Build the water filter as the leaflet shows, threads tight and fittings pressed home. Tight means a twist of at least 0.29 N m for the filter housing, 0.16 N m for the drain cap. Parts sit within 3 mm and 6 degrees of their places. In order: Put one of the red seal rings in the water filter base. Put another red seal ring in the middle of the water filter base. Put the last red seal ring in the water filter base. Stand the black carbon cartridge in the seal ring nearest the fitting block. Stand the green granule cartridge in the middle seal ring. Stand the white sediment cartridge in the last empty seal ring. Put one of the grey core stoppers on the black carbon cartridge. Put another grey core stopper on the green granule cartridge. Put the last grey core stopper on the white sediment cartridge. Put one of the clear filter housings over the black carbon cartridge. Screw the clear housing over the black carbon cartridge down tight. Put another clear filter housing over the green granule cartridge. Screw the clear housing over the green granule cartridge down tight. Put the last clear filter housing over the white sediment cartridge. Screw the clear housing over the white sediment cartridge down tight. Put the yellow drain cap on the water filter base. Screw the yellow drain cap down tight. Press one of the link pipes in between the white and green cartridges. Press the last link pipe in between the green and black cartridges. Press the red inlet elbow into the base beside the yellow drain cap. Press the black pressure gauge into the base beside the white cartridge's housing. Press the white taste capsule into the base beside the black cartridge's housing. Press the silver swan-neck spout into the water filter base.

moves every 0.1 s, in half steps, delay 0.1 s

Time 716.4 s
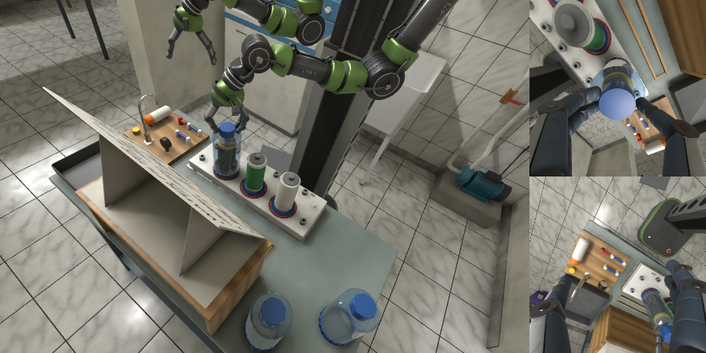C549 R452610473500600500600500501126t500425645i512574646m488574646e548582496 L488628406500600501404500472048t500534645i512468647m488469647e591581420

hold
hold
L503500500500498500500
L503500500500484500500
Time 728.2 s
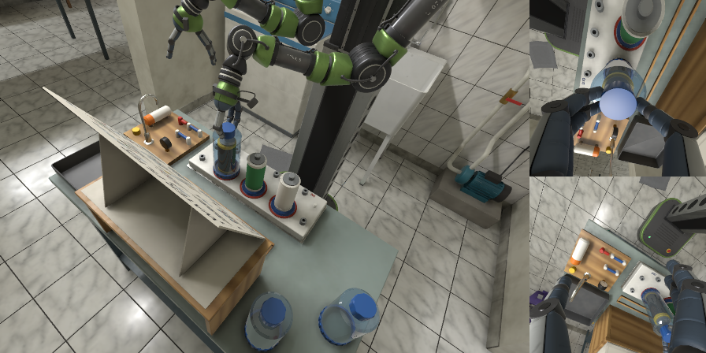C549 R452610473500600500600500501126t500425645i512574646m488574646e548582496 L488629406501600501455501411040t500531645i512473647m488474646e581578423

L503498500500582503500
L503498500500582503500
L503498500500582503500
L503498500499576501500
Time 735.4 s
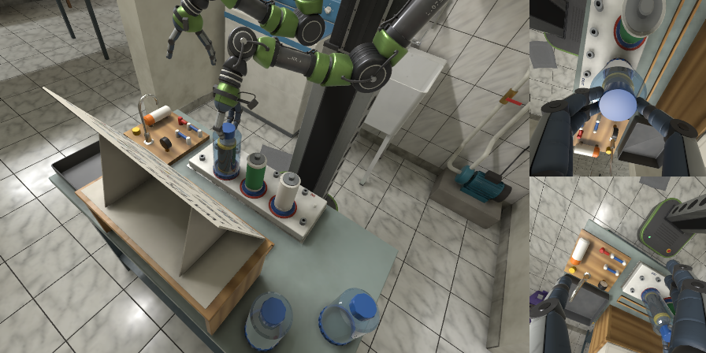C549 R452610473500600500600500501126t500425645i512574646m488574646e548582496 L488629406500600501454501411040t500530645i512473646m488473646e582579423

L503498500499582501500
L503498500501582501500
L503498500501580501500
L503498500501570501500
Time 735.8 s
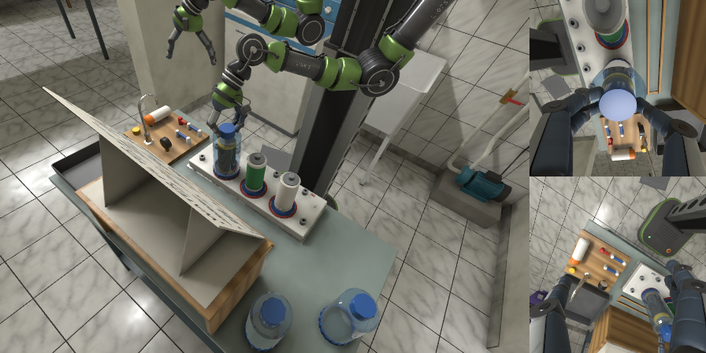C549 R452610473500600500600500501126t500425645i512574646m488574646e548582496 L488629406501600500421501439040t500530645i512473646m488473646e588581421

L503498500500556503500
L501498501500536503500
hold
hold
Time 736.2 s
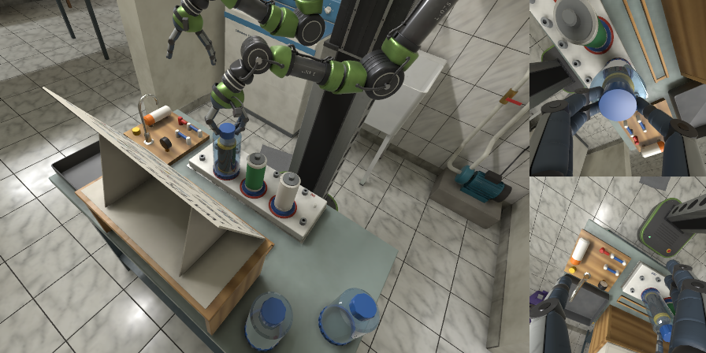C549 R452610473500600500600500501126t500425645i512574646m488574646e548582496 L488630406500600500405500469040t500530645i512473646m488473646e591581420

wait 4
Lt500489497i500509498m500508498
Lt500496499i500503499m500503499
Lt500501500i500499500m500499500
Lt500502500i500498500m500498500
Lt500503500i500497500m500497500
L503498500t500504500i500496500m500496500
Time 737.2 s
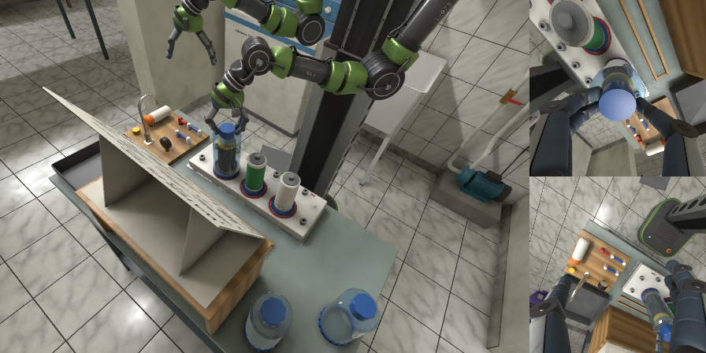C549 R452610473500600500600500501126t500425645i512574646m488574646e548582496 L488629406500600501404500471044t500532645i512470647m488471646e591581420

Lt500508500i500490500m500490500
Lt500506501i500492500m500492500
Li500495500
hold
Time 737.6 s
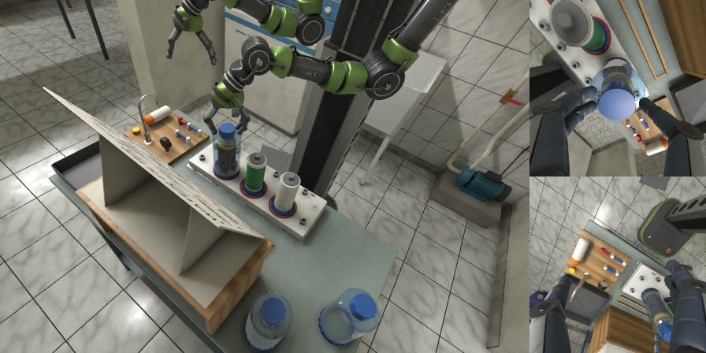C549 R452610473500600500600500501126t500425645i512574646m488574646e548582496 L488629406500600501404500472060t500539645i512462647m488462646e591581420

L504498501500498500500
L504498501500484500500
L504498501500466500500
L501500501500438500500
L501500501500416500500
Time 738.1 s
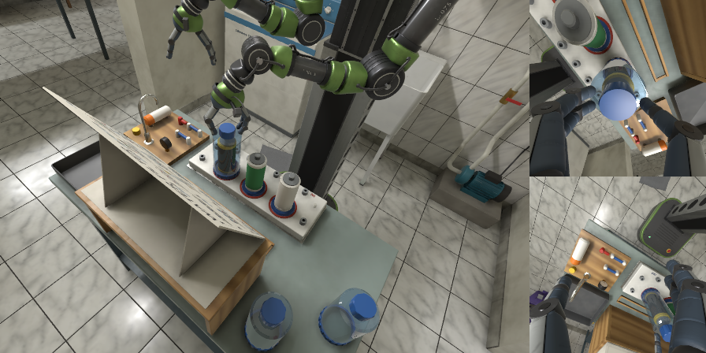C549 R452610473500600500600500501126t500425645i512574646m488574646e548582496 L488629406500600501406500465061t500539646i512462647m488462646e591581420

L500498500499400499500
L500498500499394499500
L500498500497392500500
L500496500499390501500
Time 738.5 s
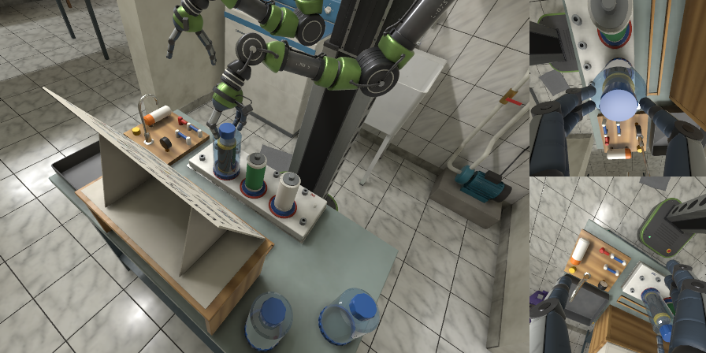C549 R452610473500600500600500501126t500425645i512574646m488574646e548582496 L488630406500600501433501426061t500539646i512462647m488462646e586580422

L501496501499390501500
L503496500497390500500
L503498500499390499500
L501498499499394499500
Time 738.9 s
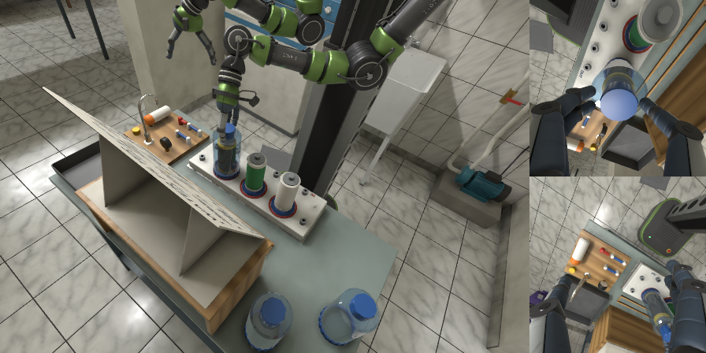C549 R452610473500600500600500501126t500425645i512574646m488574646e548582496 L488629406499600501486501401061t500539646i512462647m488462646e578577423

L501498499499408499500
L501496499499424499500
L503496500499444499500
L506498500500460500500
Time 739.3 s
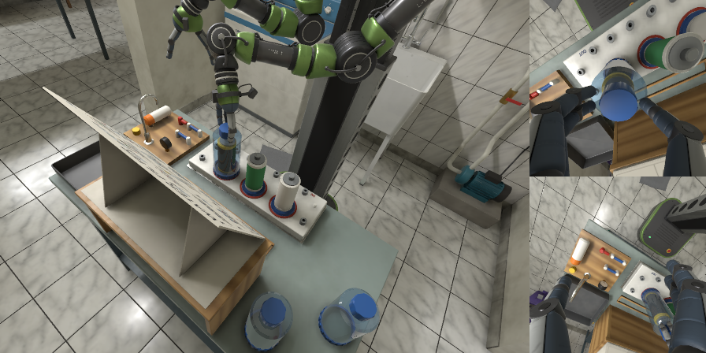C549 R452610473500600500600500501126t500425645i512574646m488574646e548582496 L488629406499600500538500407061t500539646i512462647m488462646e568572423

L504498501500476500500
hold
L503498500
Lt500496500i500504500m500504500
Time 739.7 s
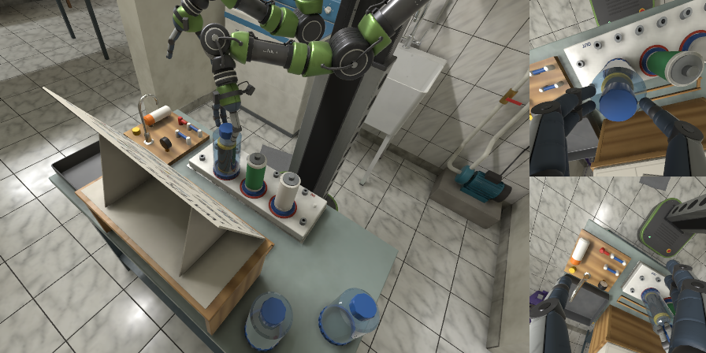C549 R452610473500600500600500501126t500425645i512574646m488574646e548582496 L488629406500600500553500415061t500539646i512462647m488462646e566570422

Lt500495500i500505500m500505500
Lt500495500i500505500m500505500
Lt500495500i500505500m500505500
Lt500495500i500505500m500505500
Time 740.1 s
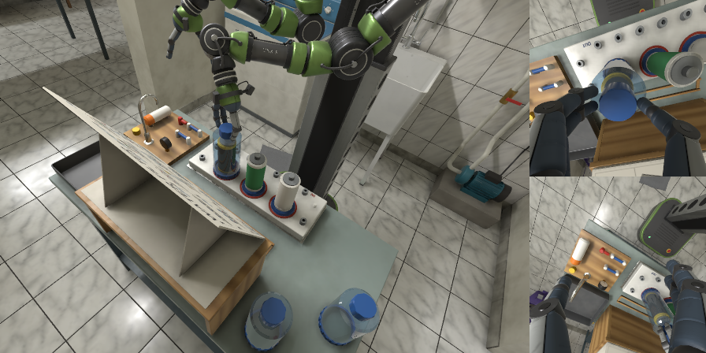C549 R452610473500600500600500501126t500425645i512574646m488574646e548582496 L488629406500600500554500416052t500535646i512466647m488465646e565570422

Lt500495500i500505500m500505500
Lt500499500i500505500m500505500
Li500505500m500505500
L501498501500502500500t500499500i500501500m500500501
